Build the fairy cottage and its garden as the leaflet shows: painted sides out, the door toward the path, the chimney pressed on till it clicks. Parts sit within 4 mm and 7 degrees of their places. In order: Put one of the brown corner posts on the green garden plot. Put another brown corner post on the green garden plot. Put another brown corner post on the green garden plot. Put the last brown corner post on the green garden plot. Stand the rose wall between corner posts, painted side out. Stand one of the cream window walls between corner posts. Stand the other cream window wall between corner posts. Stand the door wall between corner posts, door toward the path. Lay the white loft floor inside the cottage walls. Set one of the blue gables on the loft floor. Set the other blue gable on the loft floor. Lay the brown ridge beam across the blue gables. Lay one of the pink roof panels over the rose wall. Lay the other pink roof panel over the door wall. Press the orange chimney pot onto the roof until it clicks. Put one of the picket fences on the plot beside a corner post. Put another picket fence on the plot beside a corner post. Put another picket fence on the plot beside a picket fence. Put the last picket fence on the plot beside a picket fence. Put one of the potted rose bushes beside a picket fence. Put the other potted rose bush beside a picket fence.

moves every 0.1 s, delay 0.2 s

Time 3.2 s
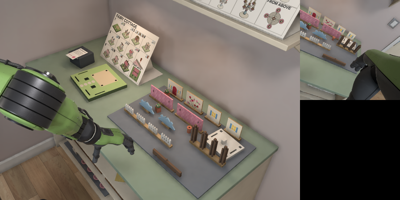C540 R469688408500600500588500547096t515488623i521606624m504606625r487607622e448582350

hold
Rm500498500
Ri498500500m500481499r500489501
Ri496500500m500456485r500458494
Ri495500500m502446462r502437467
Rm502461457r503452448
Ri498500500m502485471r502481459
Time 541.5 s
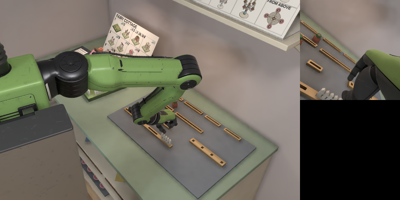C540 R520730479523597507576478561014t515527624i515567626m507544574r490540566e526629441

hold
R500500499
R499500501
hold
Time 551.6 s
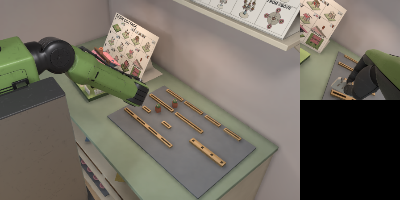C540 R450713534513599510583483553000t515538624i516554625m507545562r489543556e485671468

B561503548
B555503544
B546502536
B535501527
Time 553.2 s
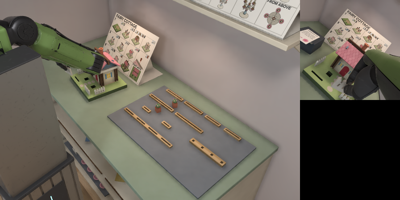C540 R393713572511599512569483570000t515538624i516554625m507545562r489543556e438671518

R500509517500504501500
R501509517500504501500
R501509516500504501500
R501509516500504501500
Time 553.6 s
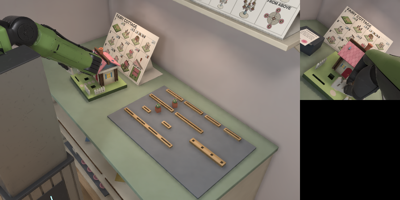C540 R393717578511599512573484567000t515538624i516554625m507545562r489543556e435673520

R501509516500504501500
R501509515500504501500
R501508515500504501500
R501508514500503501500
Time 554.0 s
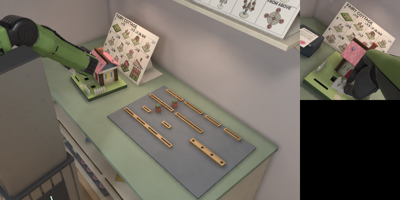C540 R393721585510599510577486562000t515538624i516554625m507545562r489543556e431675521

R501508514500503501500
R501509513499503501500
R501509513499504501500
R501509512499504501500
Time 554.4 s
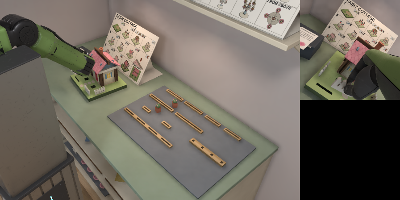C540 R394724591509599509580487558000t515538624i516554625m507545562r489543556e426676523

R501509512499503501500
R501509512499503501500
R501509511500503502500
R501510510500503502500
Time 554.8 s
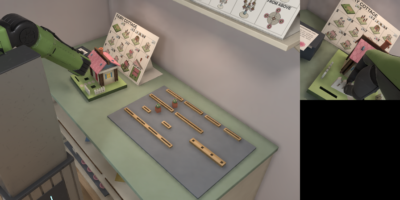C540 R394729596508600506583490555000t515538624i516554625m507545562r489543556e421678525

R501511509499503502500t503511497
R501514506
R501516503499501502500
R501517501499500502500
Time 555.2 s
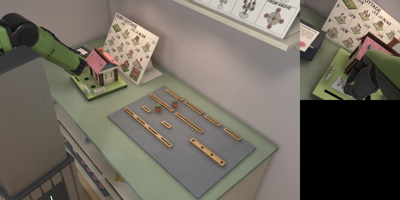C540 R394733601505600505586493551000t516538624i516554625m507545562r489543556e417678527

R501514500
R500508499500500501500
hold
R500500500
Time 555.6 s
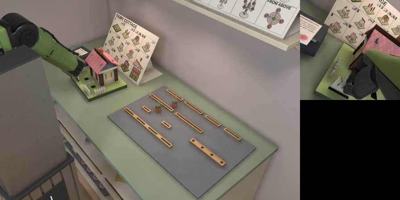C540 R395740601503600503586496551000t516538624i516554625m507545562r489543556e415680527

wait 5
R500500500500499500500
R500500500500498500500
R499500500499498500500
hold
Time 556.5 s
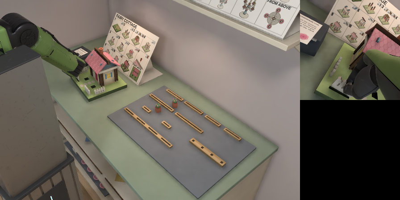C540 R395740601503600504586496551000t516538624i516554625m507545562r489543556e415680527

R499501500499499500500
R500503500
R500504500
R500505500
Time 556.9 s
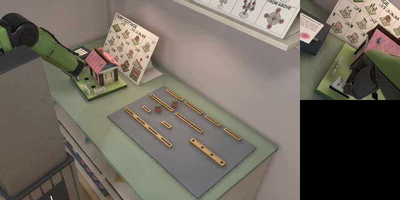C540 R394740601503600503585496553000t516538624i516554625m507545562r489543556e414680527

R500505500500500501500
R500505500
R500503500
hold
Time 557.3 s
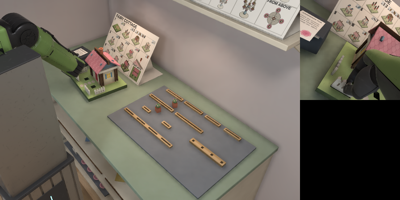C540 R394742601502600502585497553000t516538624i516554625m507545562r489543556e414680526

hold
Rt501511496
R500501499500499500500
R500503499
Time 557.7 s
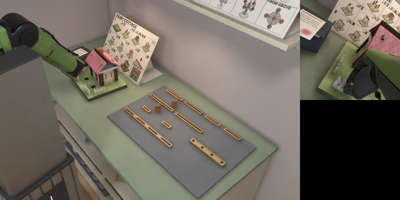C540 R394743601502600502585497553000t516538624i516554625m507545562r489543556e414680526

R500504500
R500504500
R500504500500500500500
R500505500
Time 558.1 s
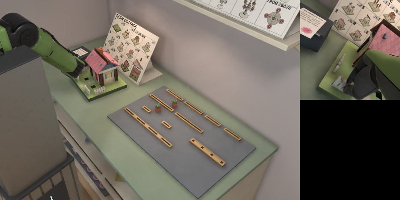C540 R395744601501600502584498554000t515538624i516554625m507545562r489543556e414680526

R500503500500500500500
hold
hold
Rt501506498i501494498
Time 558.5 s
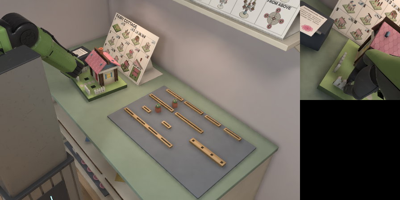C540 R395746601501600502584499554000t515538624i516554625m507545562r489543556e413681526

Rt499500500i500499500
Rt500499500i500502500
Rt500497500i500503500
Rt500497500i499504500
R500500500500500500500t500494500i499506500m500500502r500499502
Ri499506500m500497504r501498506
Rm500499505r501498508
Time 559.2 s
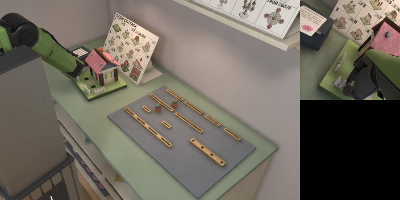C540 R395746601501600502584499554002t515535624i516557625m507545562r489543556e413681526

Rm499499507
Rm499500506r500499504
R500496500m500500505
R500489500500500499500r500500502
